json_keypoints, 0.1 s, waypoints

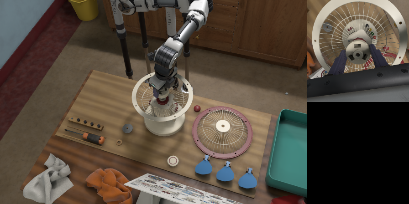R 617 293 231, -6 -16 -99, -93 36 -1, 55. Base. Camera 1324 622 1297, -50 -26 -83, -35 93 -8
{"arm": {"points": [623.8, 312.0, 349.1, 652.2, 279.4, 231.0, 582.1, 306.2, 230.6]}, "base": [0.0, 0.0, 0.000]}

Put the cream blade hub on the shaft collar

{"arm": {"points": [626.0, 313.6, 347.9, 651.9, 280.7, 229.8, 584.8, 307.7, 229.7]}, "base": [0.0, -0.6, 0.000]}
